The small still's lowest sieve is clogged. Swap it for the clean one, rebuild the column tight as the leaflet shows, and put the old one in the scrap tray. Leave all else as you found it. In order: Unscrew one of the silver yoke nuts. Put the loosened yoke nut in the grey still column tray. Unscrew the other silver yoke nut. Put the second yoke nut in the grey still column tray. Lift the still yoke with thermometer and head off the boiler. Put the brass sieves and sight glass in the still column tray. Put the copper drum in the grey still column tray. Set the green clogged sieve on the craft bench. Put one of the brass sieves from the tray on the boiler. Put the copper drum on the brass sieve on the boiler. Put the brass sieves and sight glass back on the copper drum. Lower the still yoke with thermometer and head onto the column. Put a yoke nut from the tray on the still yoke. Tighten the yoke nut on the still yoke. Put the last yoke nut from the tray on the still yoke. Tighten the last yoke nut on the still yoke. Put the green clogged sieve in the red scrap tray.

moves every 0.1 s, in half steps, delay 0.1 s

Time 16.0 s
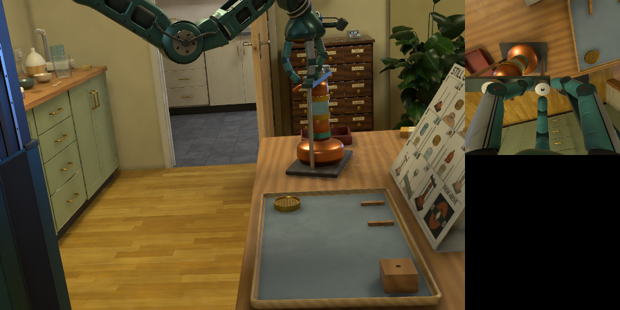C518 R541556575501600500419501442033t500475652i522513652m478512653e470526545

hold
Rt500499500
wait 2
R497502501t500503501i496498500m505497500
R497500501
R499500502t500504500i496497500
Rt500505500i498499500m505497500
Rt500506500i500500499m505497500
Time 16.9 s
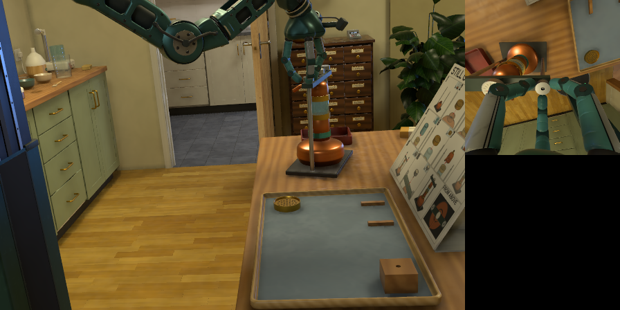C518 R541556575501600500419500442026t500478653i519511653m483510653e470526545

Rt500501500m505497500
Rt500499499m505497499
R498502499t500508497i491495497m508495496
Rt500523489i474485485m524486483
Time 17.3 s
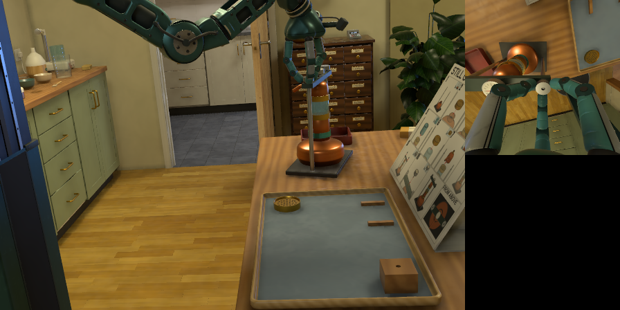C518 R541556575500600500419500442022t500480652i520511652m488507653e470526545

Rt500529484i467481477m531482475
Rt500529483i466480475m531482473
Rt500531480i463478470m534481469
Rt500535476i458476463m537478463
hold
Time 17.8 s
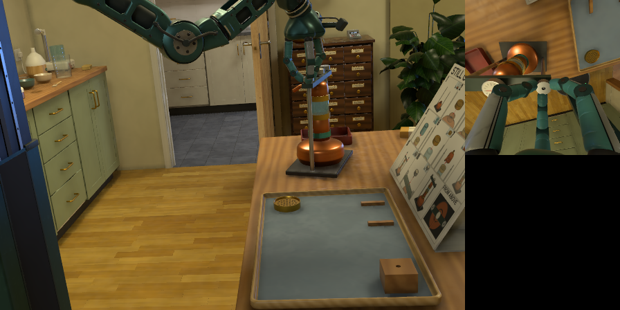C518 R541556575500600500419500442017t500483652i519511652m490506651e469526546

hold
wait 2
R499500497502494501500
R499500497502486501500
R499500497500480500500
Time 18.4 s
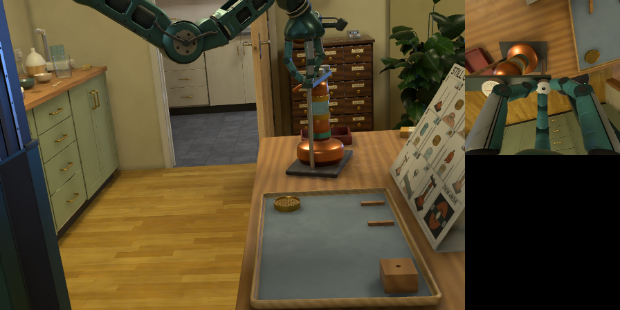C518 R541556575500600500420500439017t500483652i519511652m490506651e470526545

R499500497500474500500
R499498497500472500500
R501498498500470500500i459475463m536480464
R501498498502470501500i459475462
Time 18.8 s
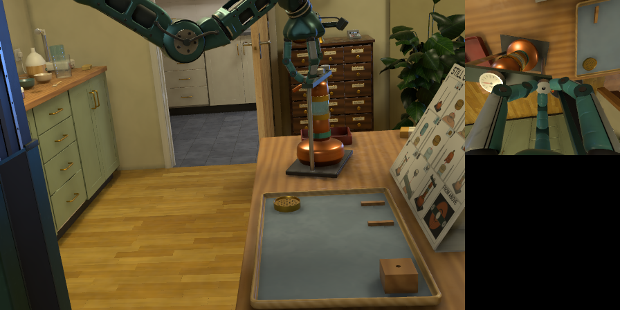C518 R540556575501600500433500426017t500483652i519511652m490506651e471525544

R501498498502472501500i459475463m536480464
R503498499500478500500i459475463
R503498499500484500500i459475463
R502498501500490500500i459474463m536480464
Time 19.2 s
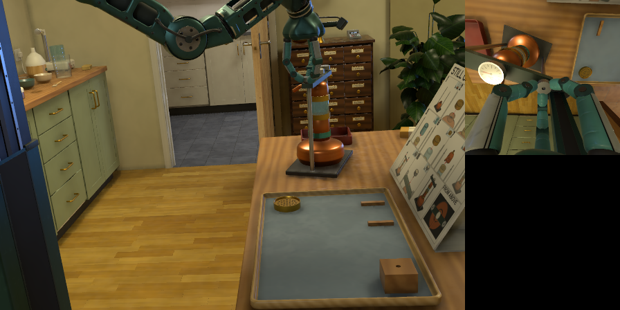C518 R540556575501600500447500415017t500483652i519511652m490506651e472523543

Ri459474463m536480465
Rt501534477i459474463m536480465
Rt501534477i459474463m536480465
R502498501t501534477i459474463m537480465
R502498501500492500500t501534477i459474463m537480465
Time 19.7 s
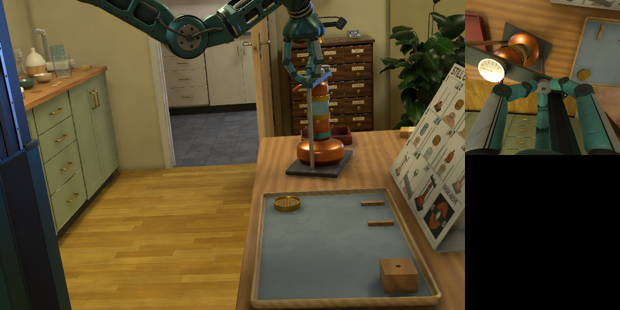C518 R540556575500600500450500413017t500483652i519511652m490506651e473523543

R503498499500480500500t501534477i459474463m537480465
R503498499502468501500t501534477i459474463m537480465
R502498501502460501500t501534477i459474463m537480465
R502498501500454500500t501534477i459474463m536480465
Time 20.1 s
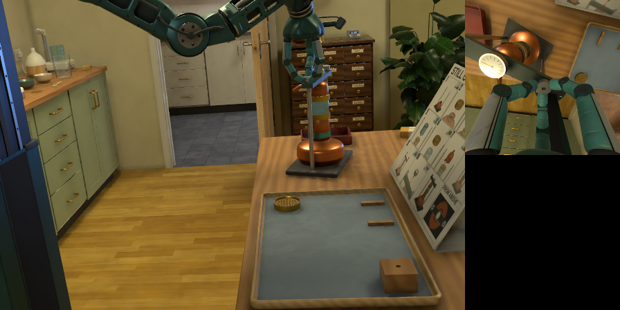C518 R540556575500600500465500406017t500483652i519511652m490506651e475521542

R504498502500454500500t501534476i459474462m536480465
R504498502500454500500t501534476i459474462m536481465
R504498502500452500500t501534476i459474462m536480465
R505498502502452501500t501534477i459474463m536481466
